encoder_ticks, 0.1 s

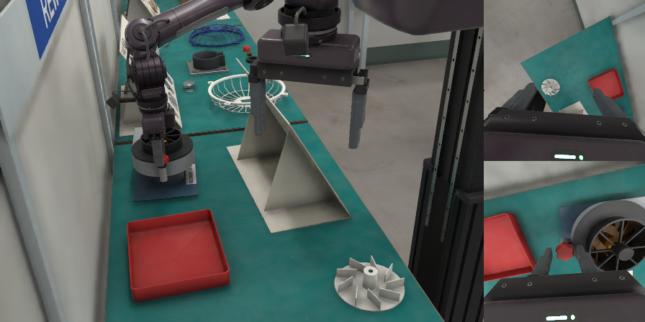R joints 35 38 -44 63 -73 -37 -78, 493 -312 904, -1 0 -100, -18 -98 0, 46. L joints 130 62 -124 136 -79 14 -145, 343 237 1208, 0 0 -100, 82 -57 0, 110. Torso joints 945. Base. Camera 562 795 1514, -20 -84 -50, -97 26 -4
2446,2484,1548,2768,1217,1627,1163,46,3532,2756,642,3600,1147,2209,400,110,945,0,0,2048

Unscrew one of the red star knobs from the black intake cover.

2422,2469,1599,2765,1209,1594,1374,46,3531,2756,641,3598,1148,2209,399,110,945,0,0,2048
